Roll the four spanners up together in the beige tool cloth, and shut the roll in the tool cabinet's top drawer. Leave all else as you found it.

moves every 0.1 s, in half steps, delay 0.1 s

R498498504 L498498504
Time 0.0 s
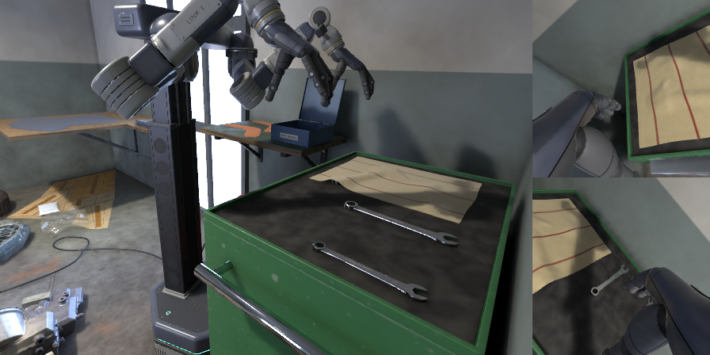C520 R515513401500600500593500463096t515488623i521606624m504606625r487607622l472604602e432511397 L565516482500600500407500537096t515512623i521394624m504394625r487393622l472396602e486517497

Lm500502500
Li498500500m500519499r500511501l500502501
Li496500500m500544485r500542494l502524507
Li495500500m501555462r502563467l506554496
Lm502540457r503550448l507561468
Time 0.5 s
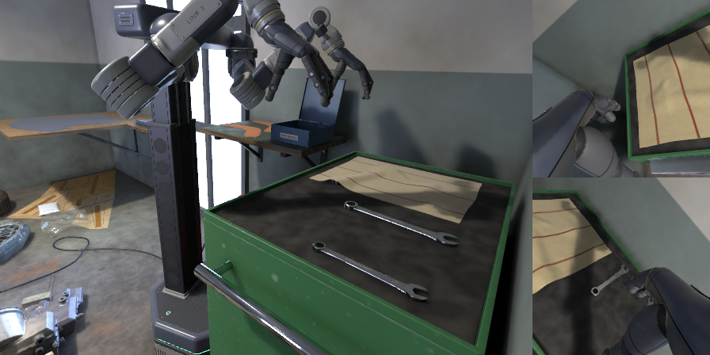C520 R515513401500600500593500463096t515488623i521606624m504606625r487607622l472604602e432511397 L565516482500600500407500537091t515512623i519394624m504417622r487410622l472403606e486517497

Li498500500m502517470l505538455
Lm501504488l501511465
Lm500501494l500500486
Lm500500495r500499495l501500495
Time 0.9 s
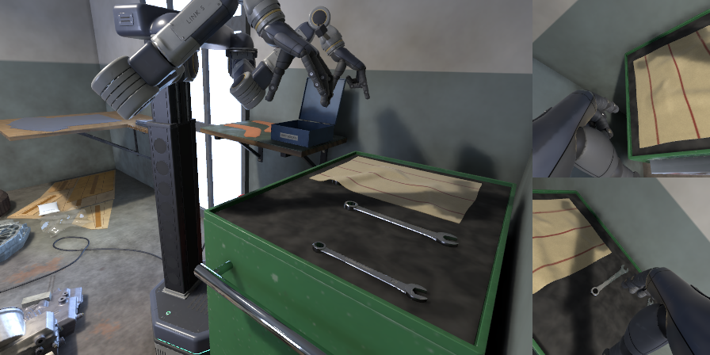C520 R515513401500600500593500463096t515488623i521606624m504606625r487607622l472604602e432511397 L565516482500600500407500537072t515512623i515395624m506456579r490460571l479462566e486517497

Ll501499497 B502497497
B506489489
R499500499 L499500499r500500499 B511477479
B517467470
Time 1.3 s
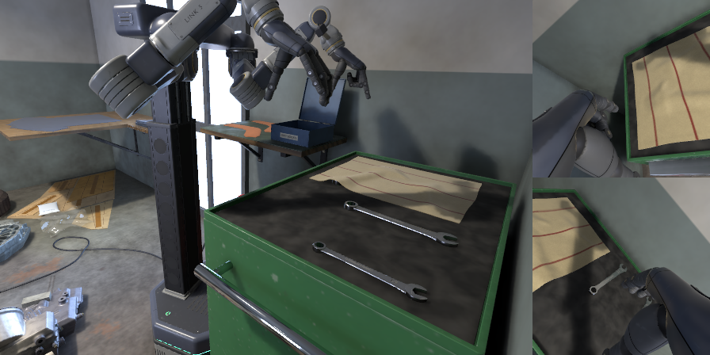C520 R514513399500600500592500462096t515488623i521606624m504606625r487607622l472604602e430511395 L565516480500600500408500538072t515512623i515394624m506456574r490459566l479461560e486517494

B521458461
B524451455
B525447451
B526446450
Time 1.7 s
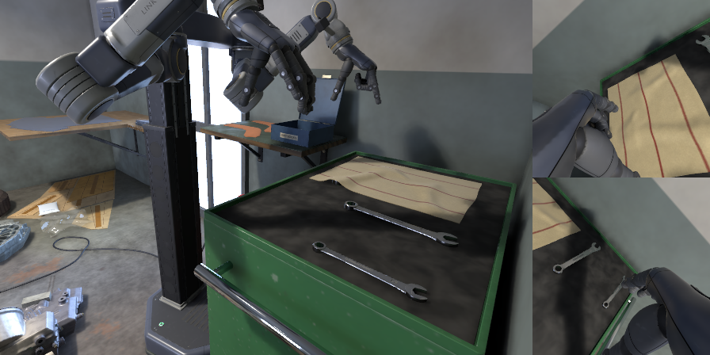C520 R500513370500600500587500451096t515488623i521606624m504606625r487607622l472604602e417511377 L560517444500600500413499549072t515512623i515394624m506456574r490459566l479461560e483517469

B525447451
B524450454
B521456459
B517465467
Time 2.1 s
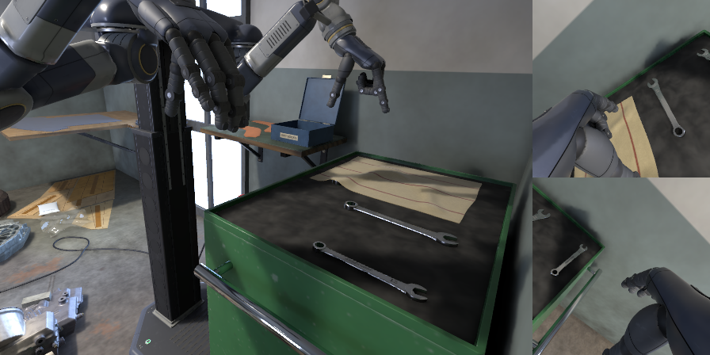C520 R476513336500600501579500439096t515488623i521606624m504606625r487607622l472604602e395511356 L546516401500600501421500561072t515512623i515394624m506456574r490459566l479461560e474517437

B513475476
B508486486
hold
hold
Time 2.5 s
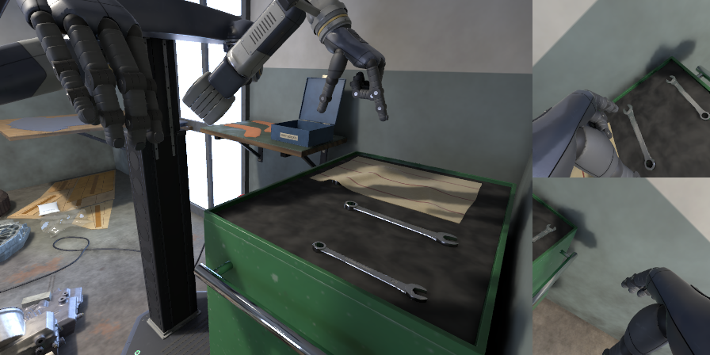C520 R462513320500600501574500433096t515488623i521606624m504606625r487607622l472604602e383510347 L537516379500600501426500567072t515512623i515394624m506456574r490459566l479461560e468517421

hold
hold
hold
hold
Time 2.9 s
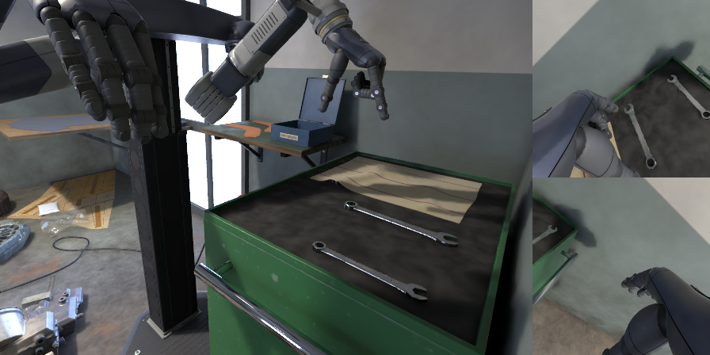C520 R463513322500600500574500433096t515488623i521606624m504606625r487607622l472604602e383511347 L538516381500600500426500567072t515512623i515394624m506456574r490459566l479461560e468517421

hold
hold
R501496507
L500498503
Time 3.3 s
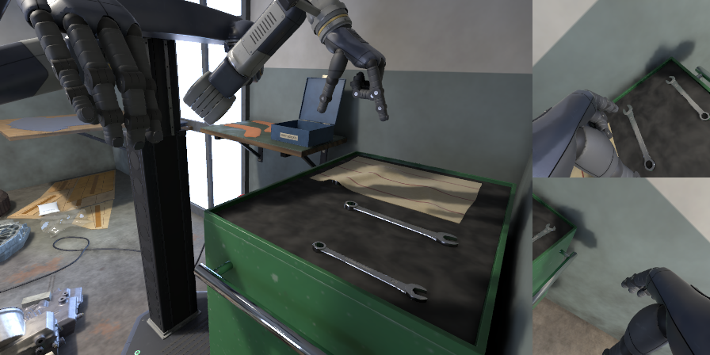C520 R462513321500600500574500433096t515488623i521606624m504606625r487607622l472604602e383511347 L537516380500600500426500567072t515512623i515394624m506456574r490459566l479461560e468517421

R499500501 L500492494499504499500
L501484486496508496500e511500498
L501476480495514491500e519502497
L501470475493518490500e521504497
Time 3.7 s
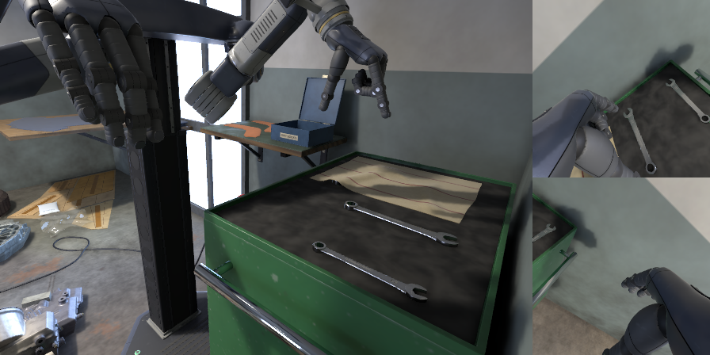C520 R462513321500600500574500433096t515488623i521606624m504606625r487607622l472604602e383511347 L538515378501600499428502569072t515512623i515394624m506456574r490459566l479461560e469516421

L500462467492522488500e529502496
L498456462492528485500e536498495
L495452459492532483500e541498495
L492452456492536480500e545500496
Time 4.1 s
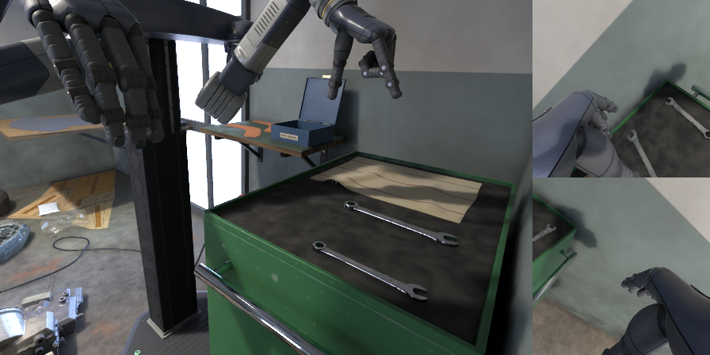C520 R462513321500600500574500433096t515488623i521606624m504606625r487607622l472604602e383511347 L538507370510599493442512581072t515512623i515394624m506456574r490459566l479461560e476516420

L489454453494538478500e550500498
L484456453495542477500e554498500
L479464454498544474500e558498501
L479474457501546475500e564498504
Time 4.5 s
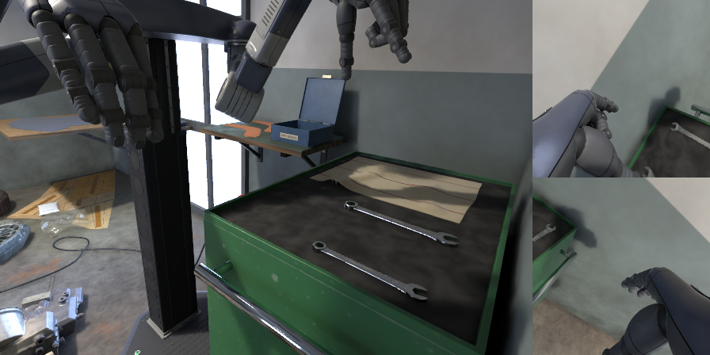C520 R462513321500600500574500433096t515488623i521606624m504606625r487607622l472604602e383511347 L536496359524596485470522593072t515512623i515394624m506456574r490459566l479461560e486516419

L479488459505548476500e570498509
L482502465510548478500e572498513
L484518471512548481500e571496516
L491532478516546485500e573494520
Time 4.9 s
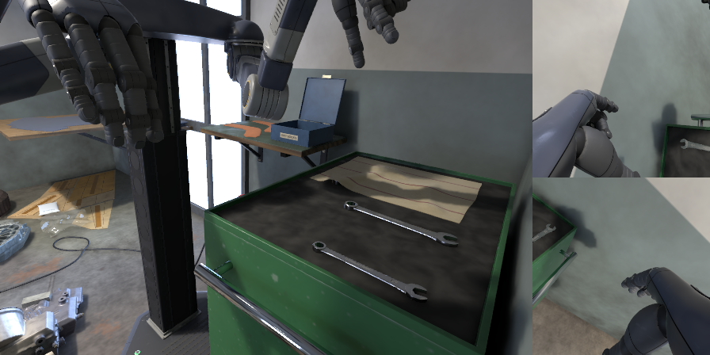C520 R462513321500600500574500433096t515488623i521606624m504606625r487607622l472604602e383511347 L532494349535591479509519598072t515512623i515394624m506456574r490459566l479461560e501515421

L496546487519544488500e571494525
L504556496520542492500e571494530
L514564506521538497500e568490530
L525570515523534501500e568492539
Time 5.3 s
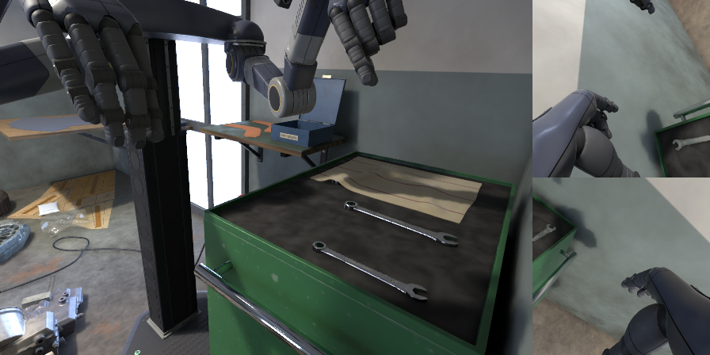C520 R462513321500600500574500433096t515488623i521606624m504606625r487607622l472604602e383511347 L531503345538591481542502591072t515512623i515394624m506456574r490459566l479461560e517514426

L533574524522530507500e563490540
L538574533521524511500e559490541
L544570539519520515500e555488542
L548566543516516518500e549490542
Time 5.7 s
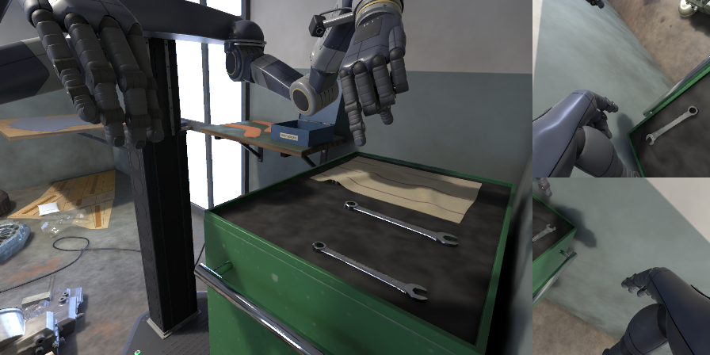C520 R462513321500600500574500433096t515488623i521606624m504606625r487607622l472604602e383511347 L537520349531594489562489578072t515512623i515394624m506456574r490459566l479461560e531512434

L550558546513510518500e543490542
L549552548511506517500e539490543
L549544548506504519500e535490538
L547538546505500517500e531488534
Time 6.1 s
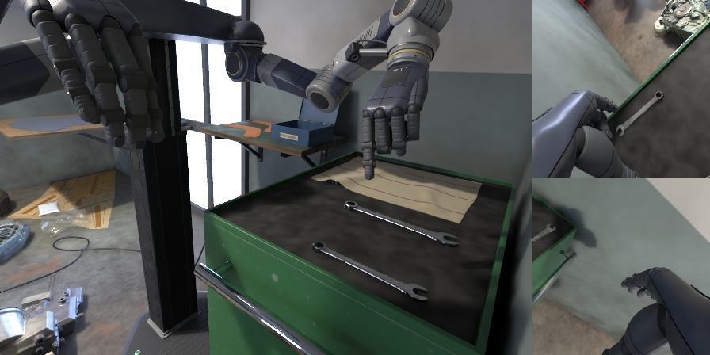C520 R462513321500600500574500433096t515488623i521606624m504606625r487607622l472604602e383511347 L548534359519598497570489571072t515512623i515394624m506456574r490459566l479461560e541510444

L545532543504498516500e525488531
L542526540502496514500e519494526
L537520537501496513500e516494523
L528516531501496510500e512494519
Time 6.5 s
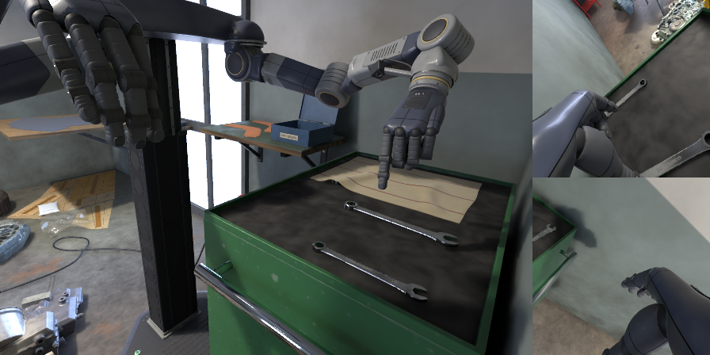C520 R462513321500600500574500433096t515488623i521606624m504606625r487607622l472604602e383511347 L558541368506600500570496571072t515512623i515394624m506456574r490459566l479461560e547509452

L523510525500496506500e511494512
L516506518500498506500e504492510
L508504512
L504500507
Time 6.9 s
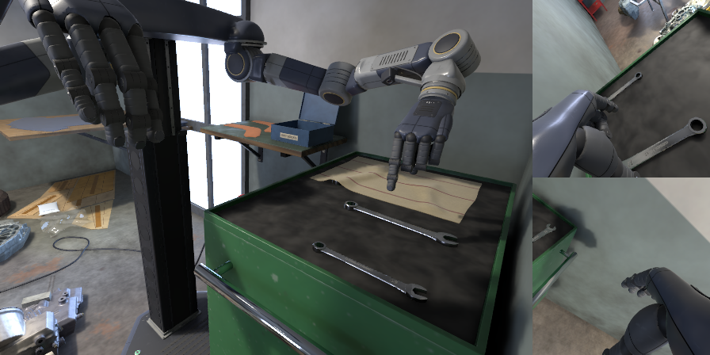C520 R462513321500600500574500433096t515488623i521606624m504606625r487607622l472604602e383511347 L563544372500600500568500573072t515512623i515394624m506456574r490459566l479461560e550508456

hold
hold
hold
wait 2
L497498506
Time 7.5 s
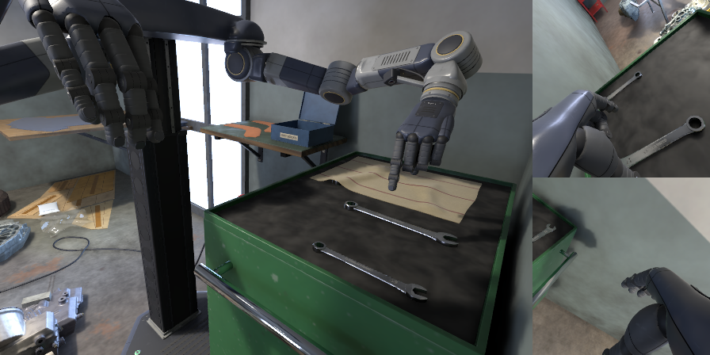C520 R462513321500600500574500433096t515488623i521606624m504606625r487607622l472604602e383511347 L564544373500600500568500573072t515512623i515394624m506456574r490459566l479461560e550507456

hold
hold
hold
L498504504t500493502i500507502
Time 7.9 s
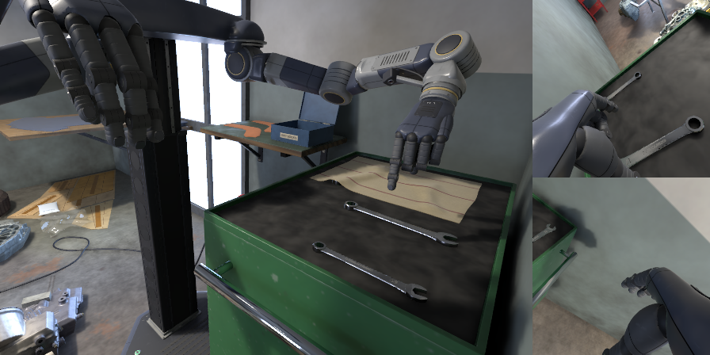C520 R462513321500600500574500433096t515488623i521606624m504606625r487607622l472604602e383511347 L563544373500600500568500573072t515512623i515394624m506456574r490459566l479461560e550508457

L498508504t500488501i500511501
L498510504t500489501i500512501
L500510503t500490499i500512495
L500510503t500491494i500512487
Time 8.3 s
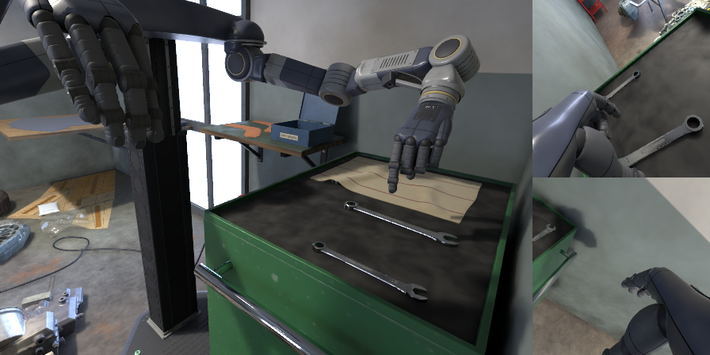C520 R462513321500600500574500433096t515488623i521606624m504606625r487607622l472604602e383511347 L563546373500600500568500573054t515500625i515407625m506456574r490459566l479461560e550509457

L498510504t500489487i501513483
L498510504t501489484i501510488
L500510503t501490488i501510495
L500512503t501489494i500503499
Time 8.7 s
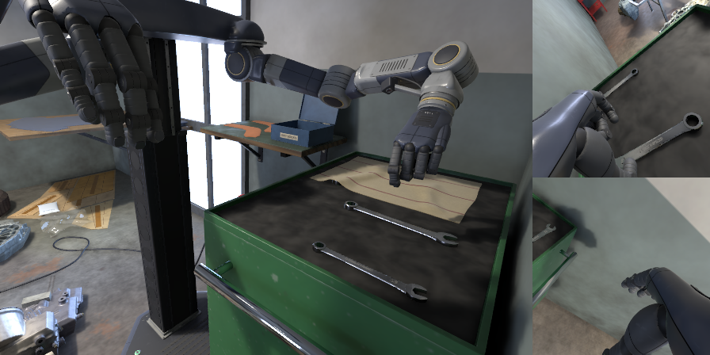C520 R462513321500600500574500433096t515488623i521606624m504606625r487607622l472604602e383511347 L563549373500600500568500573031t516486610i516424608m506456574r490459566l479461560e550510457

L500514503t500497498i501504500
L498514504t500496499i500502500
L498516504
L500516503
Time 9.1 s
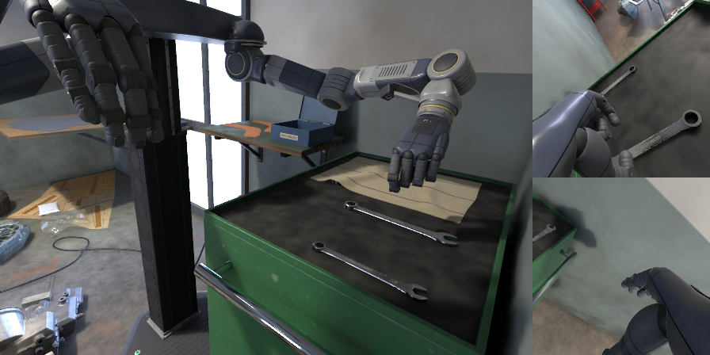C520 R462513321500600500574500433096t515488623i521606624m504606625r487607622l472604602e383511347 L563552373500600500568500573021t517479607i517429608m506456574r490459566l479461560e549511457

L500516503t500500499i501503499m500500499l500500499
L500514503t500499500i500500499m500501500
L500514503t500499500i500502499m500500499
L498514504i499499500m500500501
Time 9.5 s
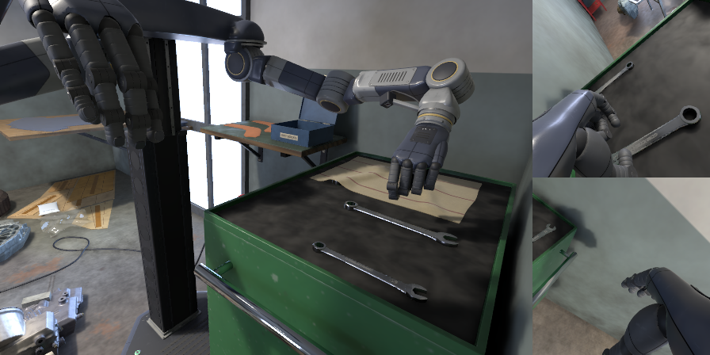C520 R462513321500600500574500433096t515488623i521606624m504606625r487607622l472604602e383511347 L564556373500600500568500573019t517477606i517431607m506457574r490460566l479461559e549513457

L498512504
L500508503
L500508503i500499500
L498508504
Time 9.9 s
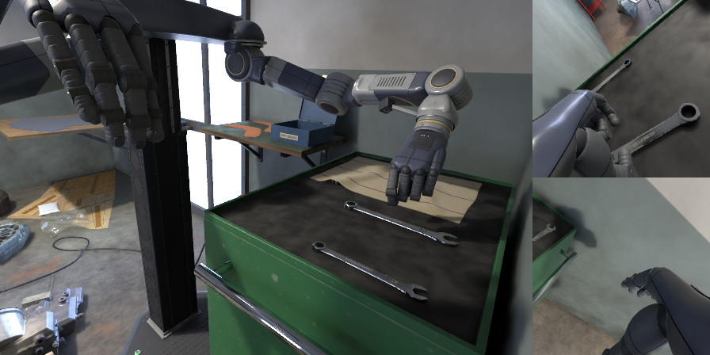C520 R462513321500600500574500433096t515488623i521606624m504606625r487607622l472604602e383511347 L564559373500600500568500573018t517477606i517430607m506457575r490460566l479461559e548515457

L498508504
L500508503
L500510503
L498518504
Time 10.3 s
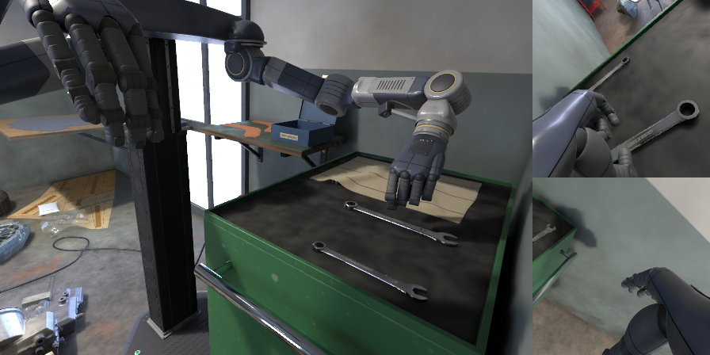C520 R462513321500600500574500433096t515488623i521606624m504606625r487607622l472604602e383511347 L564561373500600500568500573019t517477606i517429607m506457575r490460566l479461559e548515457

L498526504
L500528503
L499526501
L497516503
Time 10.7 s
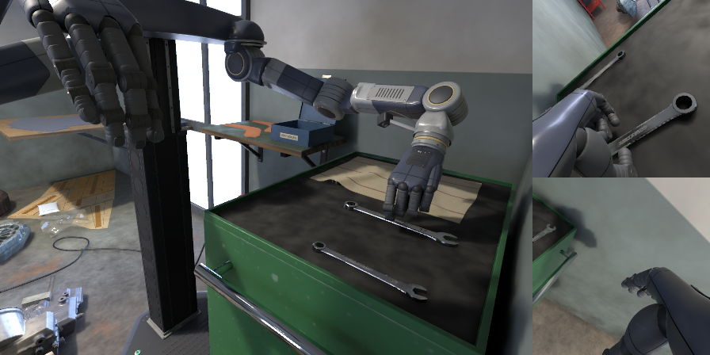C520 R462513321500600500574500433096t515488623i521606624m504606625r487607622l472604602e383511347 L564567373500600500568500573019t517477606i517429607m506457575r490460566l479461559e547518456

L498504504499498499500
hold
hold
hold
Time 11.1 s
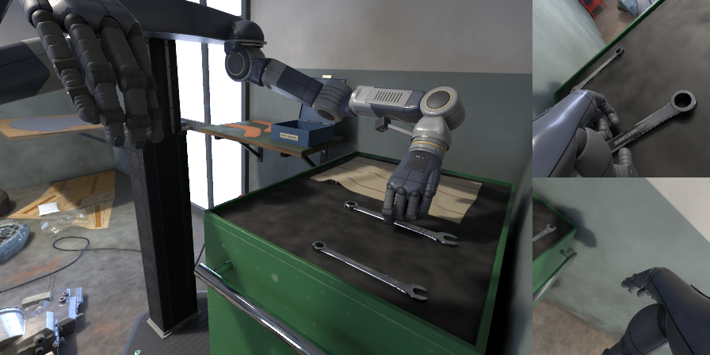C520 R462513321500600500574500433096t515488623i521606624m504606625r487607622l472604602e383511347 L564568373500600500568500574019t517477606i517429607m506457575r490460566l479461559e547519457

R500498503 L498502504
L498508504
L500510503
L499508501
L497508503
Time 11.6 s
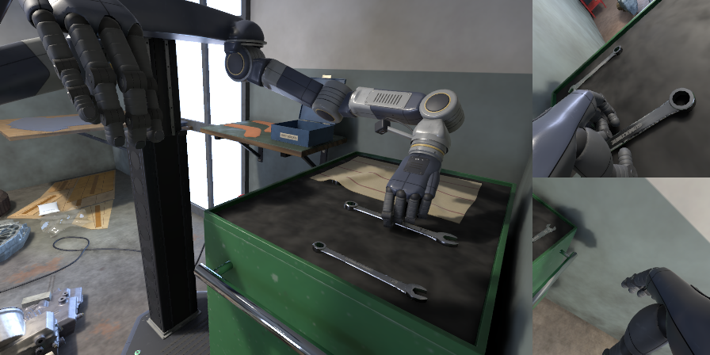C520 R462513321500600500574500433096t515488623i521606624m504606625r487607622l472604602e383511347 L564570373500600500568500574019t517477606i517429607m506457575r490460566l479461559e547520457

L498510504
L498512504i500500501
L498498504
hold
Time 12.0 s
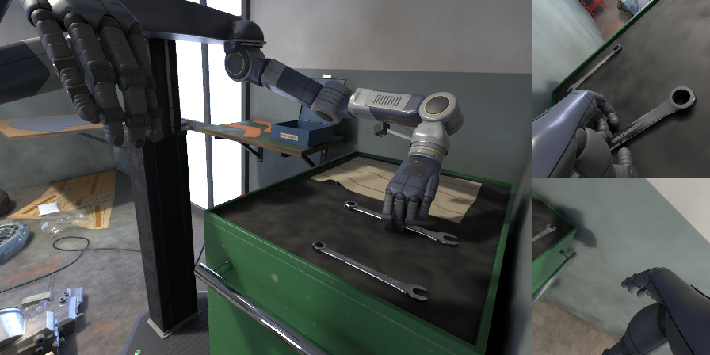C520 R462513321500600500574500433096t515488623i521606624m504606625r487607622l472604602e383511347 L564570373500600499568500574018t516477606i517430606m506457575r490460566l479461559e546520457

Li500499501
hold
hold
Li499499501
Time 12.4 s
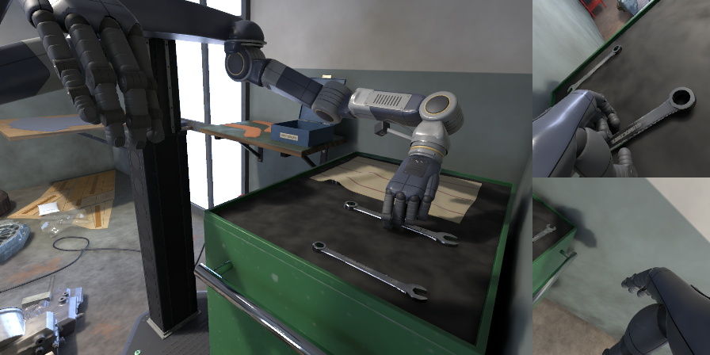C520 R462513321500600500574500433096t515488623i521606624m504606625r487607622l472604602e383511347 L564570373500600500568500574018t516477606i517430607m506457575r490460566l479461559e547520457

hold
L500500503500502500500
Lt501495500i500505500
hold
Li501505500
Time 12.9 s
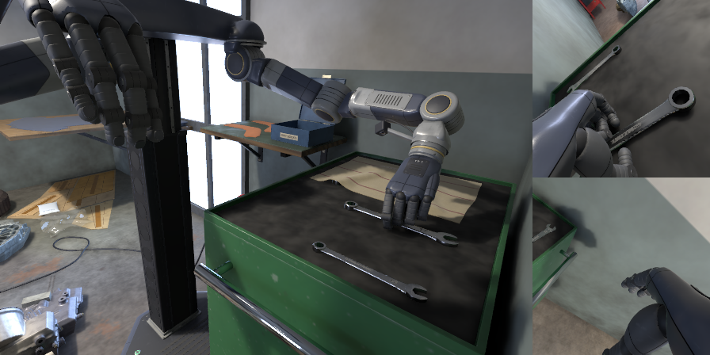C520 R462513321500600500574500433096t515488623i521606624m504606625r487607622l472604602e383511347 L564570373500600500568500573017t517476606i517430608m506457575r490460566l479461559e546520456

Li500505500
Lt500499500
L498500504t500498500i500504500
Lt500497500i500504500
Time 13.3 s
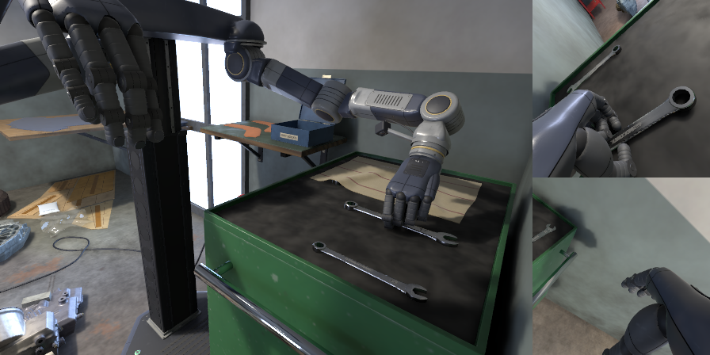C520 R462513321500600500574500433096t515488623i521606624m504606625r487607622l472604602e383511347 L564570373500600500568500573010t517471606i518437607m506457575r490460566l479461559e546520456

Lt500496500i500504500
Lt500499500i500504500
Lt500499499i500501499m500500499
Lt501496498i501504498m500500497r500500497l500499498
Lt501493496i501506496
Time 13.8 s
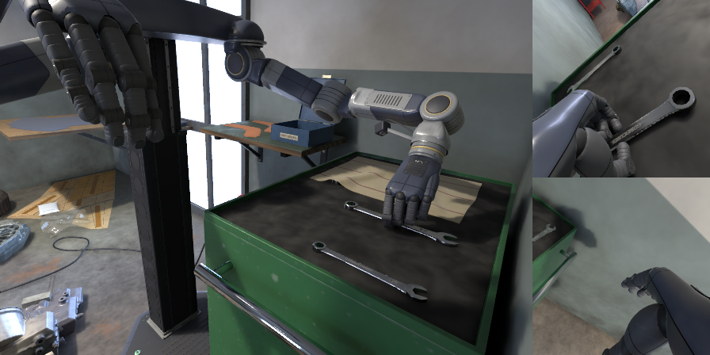C520 R462513321500600500574500433096t515488623i521606624m504606625r487607622l472604602e383511347 L564570373500600500568500573006t517469606i518440607m506457574r490460566l479461559e546520456

L498496504t501494497i501506497m500500497r500500497l501500497
L498486504t500493497i501507497m500500497r500500497l501500498
L498474504499500501500m500500497l501500498
L500460503i501508497m500500497r500500497l500500498
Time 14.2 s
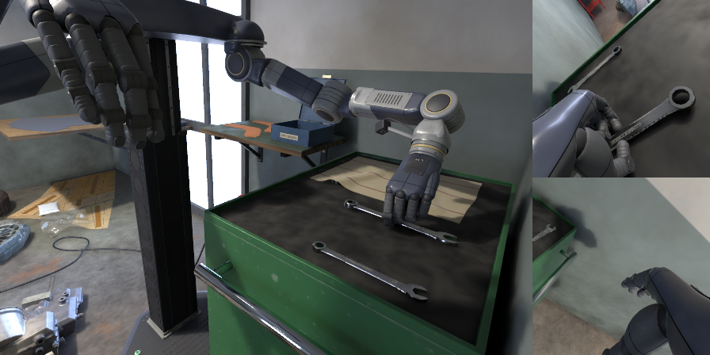C520 R462513321500600500574500433096t515488623i521606624m504606625r487607622l472604602e383511347 L564569373500600500568500573004t518467606i518440607m506456570r490460562l479460556e547520456

L500452503m500500497r500500497l500500498
L498448504500500500500t501492496m500500497l500500498
L498458504m500500497r500499497l500499498
L500476503
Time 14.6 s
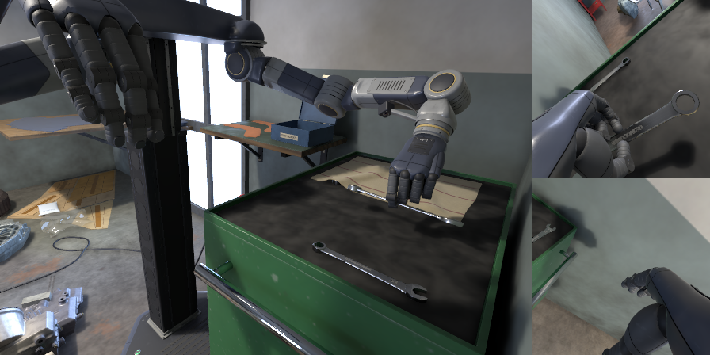C520 R462513321500600500574500433096t515488623i521606624m504606625r487607622l472604602e383511347 L564559373500600500568500573003t517468607i518442607m506456566r491460559l479460553e548516457

Li501506498m500499497l500499499
Lr499499499l500499499
hold
L501498510500494500500
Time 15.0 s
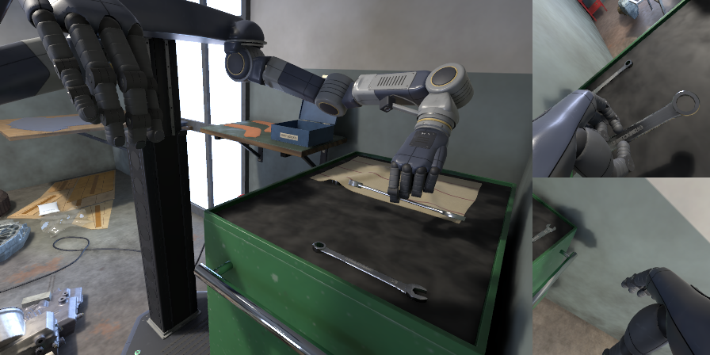C520 R462513321500600500574500433096t515488623i521606624m504606625r487607622l472604602e383511347 L564557373500600500568500573004t517468607i518442607m506455563r490458557l478459552e548515457

L509498527500480500500r500499499
L518500549500466500500e523530573
L524498562500456500500
L525498569500450500500
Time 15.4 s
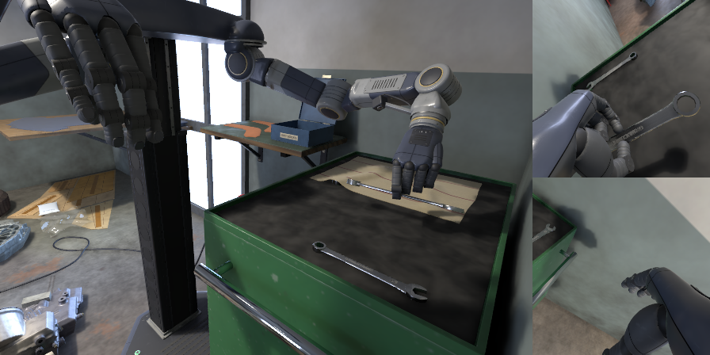C520 R462513320500600500574500433096t515488623i521606624m504606625r487607622l472604602e383511347 L567558380500600500553500585004t517468608i518442607m506455563r490458556l478459551e551519466

L525498569500448500500
L527498568500446500500
L525498566499446501500e495524580
L524498568499448501500
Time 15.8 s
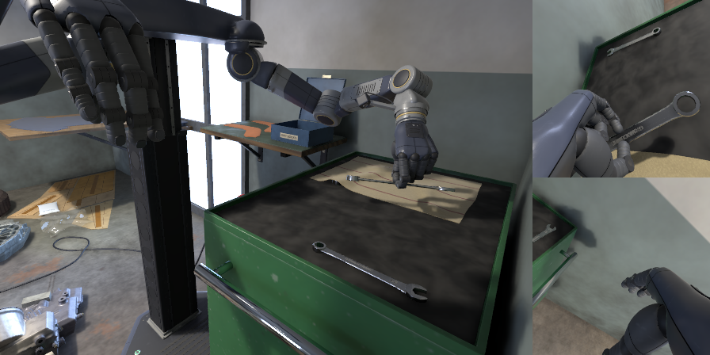C520 R462513321500600500574500433096t515488623i521606624m504606625r487607622l472604602e383511347 L573558395500600500515500599004t517468608i518442607m506455563r490458556l478459551e553528486

L525498569500448500500
L527498568501448499500
L527498568501448499500
L527498568501448501500t501491494i501505498
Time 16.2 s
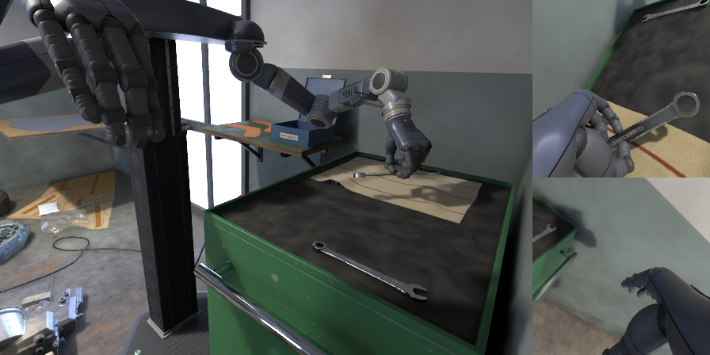C520 R463513321500600500574500433096t515488623i521606624m504606625r487607622l472604602e383511347 L579557409500600500475501597004t517468608i518442607m506455563r490458556l478459551e549533502

L527498568501448501500e482510543
L525498566500448500500e483508540
L525500566500448500500e483512532
L521506559500452500500e483514523
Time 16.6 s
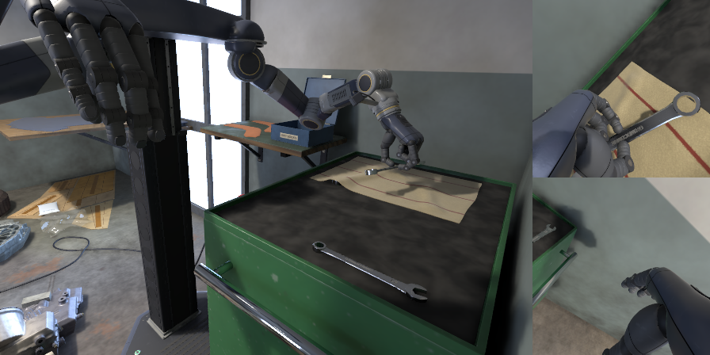C520 R463513321500600500574500433096t515488623i521606624m504606625r487607622l472604602e383511347 L585557424500600499439501579004t517468607i519442607m506455563r490458556l478459551e545536512

L514522542501466499500
L509534524503482500500
L504538510
L500536503
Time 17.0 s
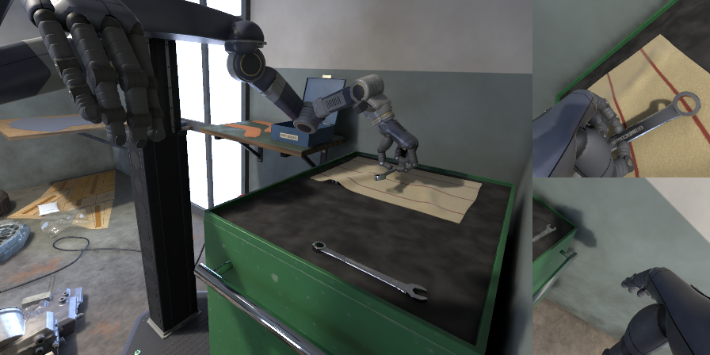C520 R463513321500600500574500433096t515488623i521606624m504606625r487607622l472604602e383511347 L588563432500600500423500564004t517468607i519442607m506455563r490458556l478459551e541540517

L499530501
L497520503t501494496i500503499
L497508503t500499500i500501500
Lt500502501i500500499
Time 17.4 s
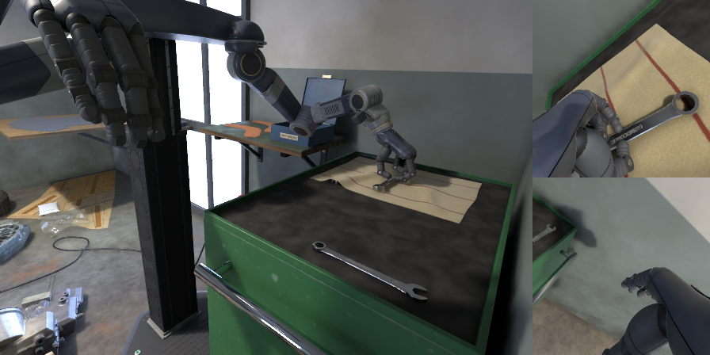C520 R463513321500600500574500433096t515488623i521606624m504606625r487607622l472604602e383511347 L588569432500600500423500564004t517467606i518440608m506455563r490458556l478459551e538543517

Lt500504501i500499499
Lt500505502i500498499
Lt500506500i500494499m500500502r500501501l500501501
Lt500503499i499494500m500501506r500503503l500501504
